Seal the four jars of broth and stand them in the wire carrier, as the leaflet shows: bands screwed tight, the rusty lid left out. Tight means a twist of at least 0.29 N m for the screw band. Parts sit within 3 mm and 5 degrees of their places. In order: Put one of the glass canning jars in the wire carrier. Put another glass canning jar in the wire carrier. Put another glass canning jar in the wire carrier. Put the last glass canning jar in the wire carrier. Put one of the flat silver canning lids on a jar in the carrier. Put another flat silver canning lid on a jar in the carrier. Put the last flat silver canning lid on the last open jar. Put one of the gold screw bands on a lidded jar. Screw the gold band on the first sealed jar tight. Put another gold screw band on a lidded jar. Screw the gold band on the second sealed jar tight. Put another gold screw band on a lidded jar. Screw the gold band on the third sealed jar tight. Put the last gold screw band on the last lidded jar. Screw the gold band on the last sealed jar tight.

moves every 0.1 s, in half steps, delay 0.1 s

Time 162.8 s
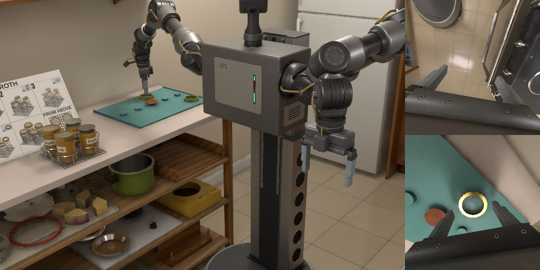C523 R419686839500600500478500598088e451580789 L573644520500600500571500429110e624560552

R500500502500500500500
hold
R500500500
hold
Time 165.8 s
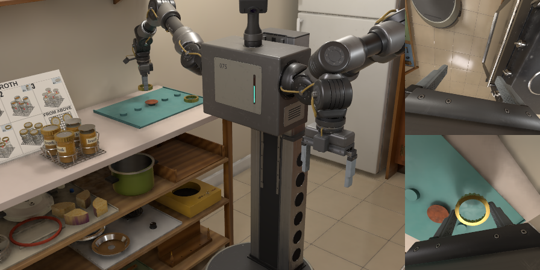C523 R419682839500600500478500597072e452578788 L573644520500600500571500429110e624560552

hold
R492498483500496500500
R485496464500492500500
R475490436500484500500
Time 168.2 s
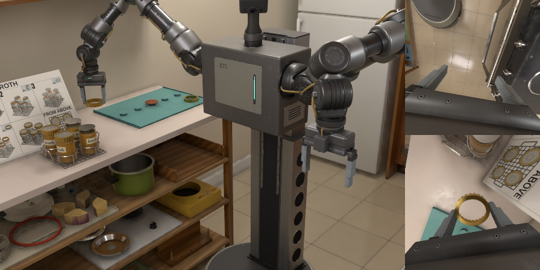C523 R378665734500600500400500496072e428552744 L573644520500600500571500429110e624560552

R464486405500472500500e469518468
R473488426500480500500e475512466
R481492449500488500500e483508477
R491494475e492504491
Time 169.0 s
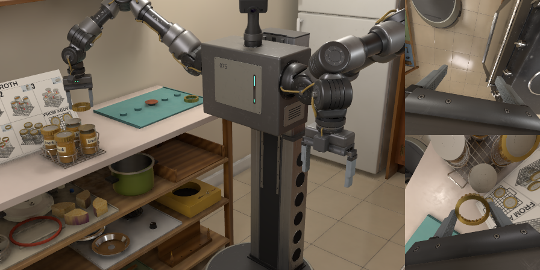C523 R370662715500600500403500477072e420556737 L573644520500600500571500429110e624560552

R496502489
R491506477
R484510460
R479512449
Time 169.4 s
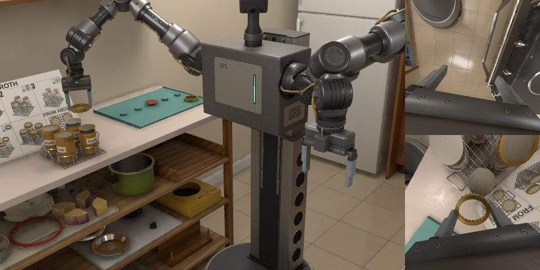C523 R369663712500600500403500478072e419556735 L573644520500600500571500429110e624560552

R476514444e474520462
R479514445e474526471
R484518462e478526482
R492520479e486520491
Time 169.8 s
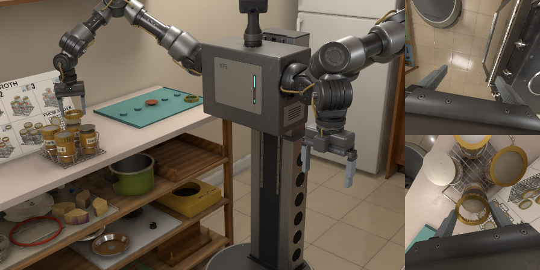C523 R365665701500600500403500478072e414560728 L573644520500600500571500429110e624560552

R497514495
hold
hold
hold
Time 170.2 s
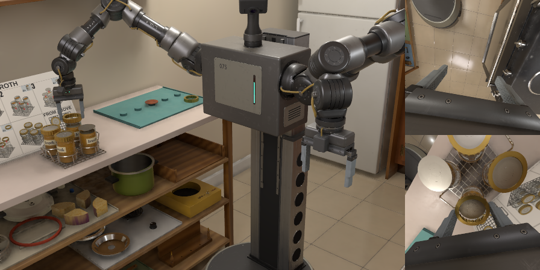C523 R364668700500600500403500478072e412563727 L573644520500600500571500429110e624560552

hold
R500502500
R500504498
R502512498
R500520500
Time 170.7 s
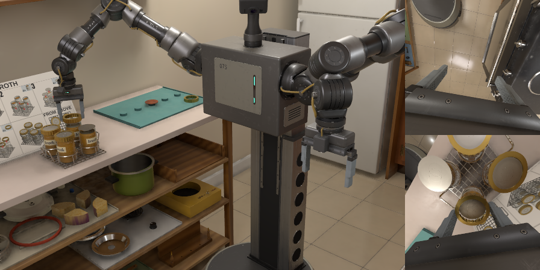C523 R364668700500600500403500478072e412563726 L573644520500600500571500429110e624560552

R500518502
hold
hold
R500502500
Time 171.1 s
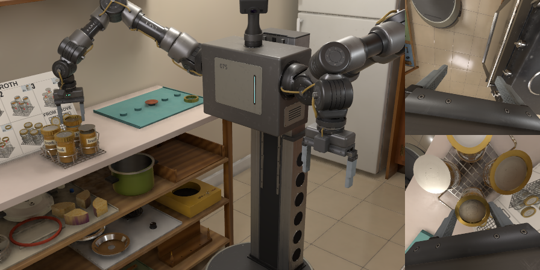C523 R364671699500600500403500478072e411564726 L573644520500600500571500429110e624560552

hold
R500506500
R498512500
R498518502500514500500
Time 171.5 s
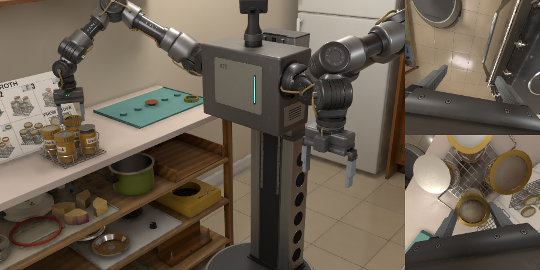C523 R364671699500600500403500478072e411564726 L573644520500600500571500429110e624560552

R496520501500538500500
R496522503502568500500
R496522503500594498500
R495520503500612500500
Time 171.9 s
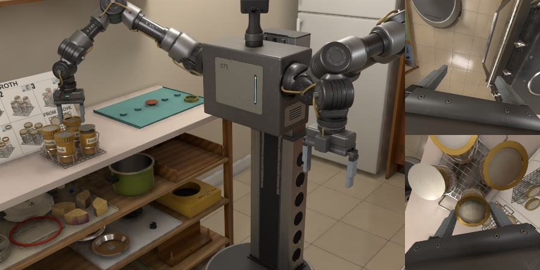C523 R364672699500600500400500501072e410566727 L573644520500600500571500429110e624560552

R495518503500620500500
R496516503500620498500
R496516503500618500500
R497516505500618500500
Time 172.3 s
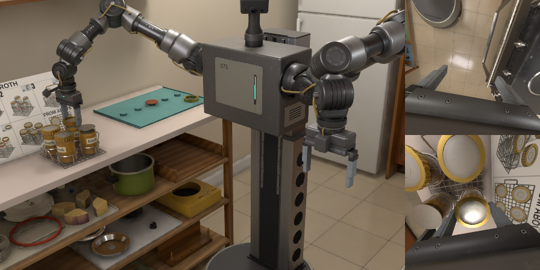C523 R364672700500600500430500571072e409571731 L573644520500600500571500429110e624560552

R497516505500618498500
R497516505500620498500
R497516505500618498500
R497516505500620500500
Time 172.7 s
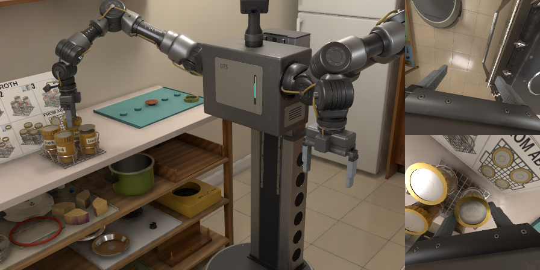C523 R364673700500600500503500600072e408575735 L573644520500600500571500429110e624560552

R497516505500620500500
R497514505500620498500
R499514504500620498500
R499514504500618498500e493530516
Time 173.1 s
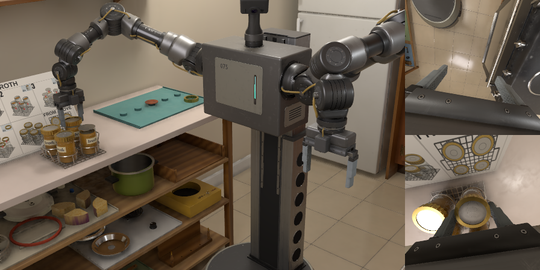C523 R364673700499600500575501566072e407579738 L573644520500600500571500429110e624560552

R499514504500620500500e493530514
R499514504500620498500e494528511
R501514504500620498500e495520507
R501514504500620498500e496508503
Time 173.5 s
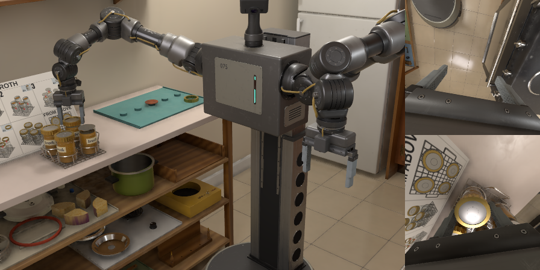C523 R364673700500600500600500492072e406583740 L573644520500600500571500429110e624560552

R501514504500620498500
R501514504500618498500
R501514504500618498500e500504498
R500514502500608498500e499502496
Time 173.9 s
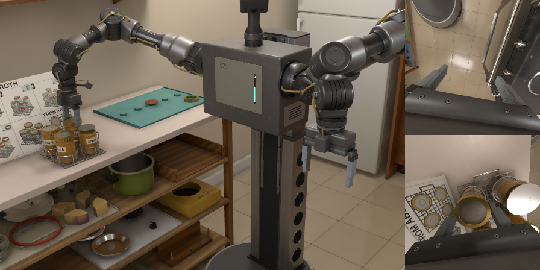C523 R364673700499600500562500422072e406585741 L573644520500600500571500429110e624560552

R500514502500590498500e498508498
R500508502500562498500e496510503
R502498502e499502504
R504492501500508498514e501498504
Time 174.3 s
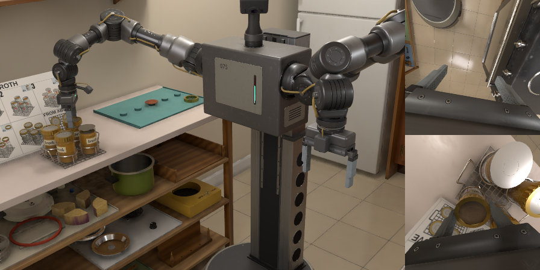C523 R364673700499600500505500400072e406585741 L573644520500600500571500429110e624560552

R504492501500502498511
R504492499
hold
hold
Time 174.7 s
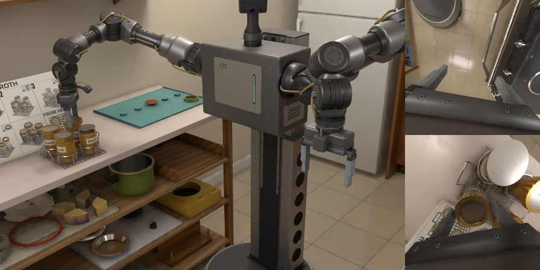C523 R364672700500600500501500400085e406585742 L572644520500600500571500429110e624560552

hold
R498500500500486500500
R498496500500462500500
R500490500500434502500
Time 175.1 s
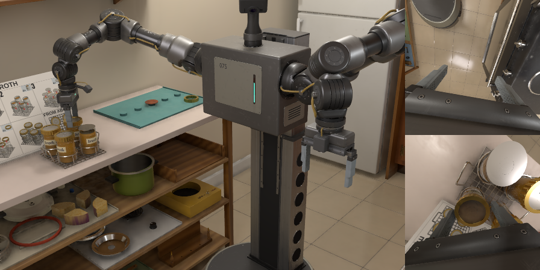C523 R364672700500600500504500400083e406584741 L572644520500600500571500429110e624560552

R500486500500408502500
R500484500500392500500
R500484500500384500500
R500486500500384500500
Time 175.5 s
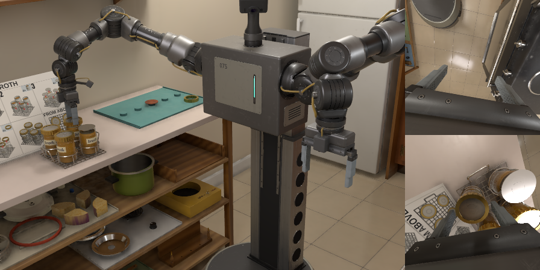C523 R364670700500600500558500419083e407581740 L573644520500600500571500429110e624560552

R500490500500382500500
R500492500500382500500
R500496500500382500500
R500498500500384500500
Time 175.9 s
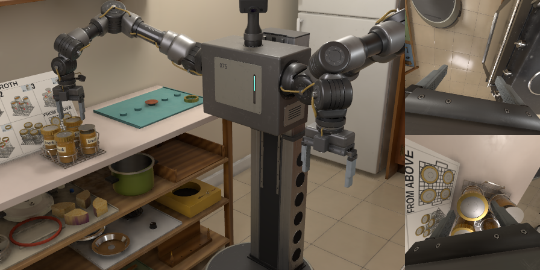C523 R364668700500600500599500486083e408576738 L573644520500600500571500429110e624560552

R500500500500386502500e504486491
R500500500500384502473
R500500500500384500500
R500498500500384500500
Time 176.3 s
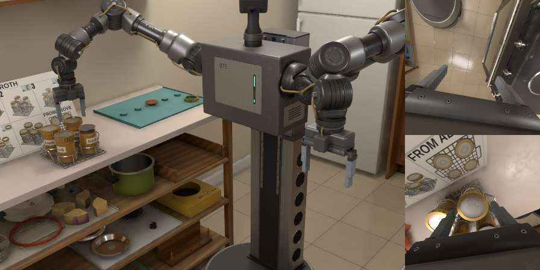C523 R364668700500600500579500562083e409572736 L573644520500600500571500429110e624560552

R500500500500384500500
R500500500500384500500
R500500500500384500500
R500500500500384500500
